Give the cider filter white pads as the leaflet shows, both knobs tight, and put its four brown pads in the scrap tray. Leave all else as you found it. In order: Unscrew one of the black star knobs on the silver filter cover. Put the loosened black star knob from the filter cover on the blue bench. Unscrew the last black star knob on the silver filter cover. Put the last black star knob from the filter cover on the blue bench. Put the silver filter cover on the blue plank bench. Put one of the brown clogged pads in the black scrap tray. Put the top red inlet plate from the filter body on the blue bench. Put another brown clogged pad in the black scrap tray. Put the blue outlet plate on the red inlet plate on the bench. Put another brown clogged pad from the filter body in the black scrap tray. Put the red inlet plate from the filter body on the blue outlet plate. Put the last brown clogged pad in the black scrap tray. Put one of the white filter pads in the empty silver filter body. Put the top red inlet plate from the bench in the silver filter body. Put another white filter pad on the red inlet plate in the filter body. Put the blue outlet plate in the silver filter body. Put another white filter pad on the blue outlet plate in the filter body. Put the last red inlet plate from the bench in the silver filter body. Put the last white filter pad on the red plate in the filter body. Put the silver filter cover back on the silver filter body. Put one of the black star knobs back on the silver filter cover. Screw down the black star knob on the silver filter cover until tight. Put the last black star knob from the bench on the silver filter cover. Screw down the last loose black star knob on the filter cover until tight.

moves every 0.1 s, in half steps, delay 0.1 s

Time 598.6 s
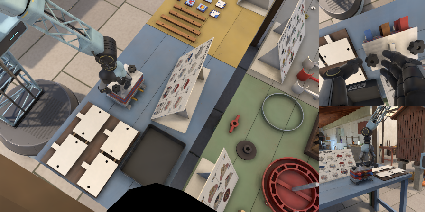C566 R453769395500600500589500546052t500462676i530536678m500537678r470537678e375615394

R499498502499610502500
R499500502499610502500
R499500502500610500500e509496548
R502500501498610499500
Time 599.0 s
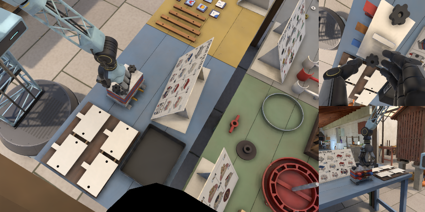C566 R453769396499600500595501470052t500462676i530536678m500537678r470537678e377613405

R500498500498610499500
R501500503500610500500
R501500503500610500500
R501500498500610500500
